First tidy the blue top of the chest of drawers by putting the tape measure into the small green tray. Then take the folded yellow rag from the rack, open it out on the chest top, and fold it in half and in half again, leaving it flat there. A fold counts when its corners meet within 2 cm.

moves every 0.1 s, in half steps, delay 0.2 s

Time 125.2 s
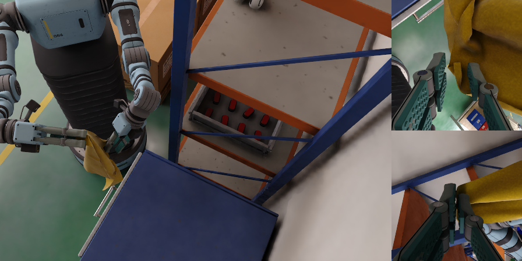C566 R444717334600503493499594534002e373749386 L457769350451582469432442455026e472751419

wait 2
L500500500
L498504499
L496508499
L494510498
L495510497
L495510497
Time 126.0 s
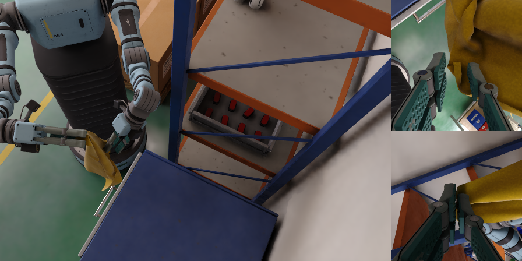C566 R444717334600503493499594534002e373749386 L456771350451582469432442455026e471752419

L495510497
L495510497
L494508498
L496506499
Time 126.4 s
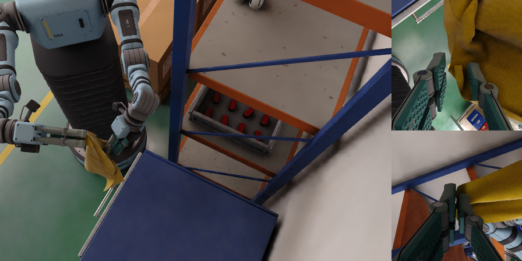C566 R444717334600503493499594534002e373749386 L455773349451582469432442455026e471753419

hold
hold
hold
hold
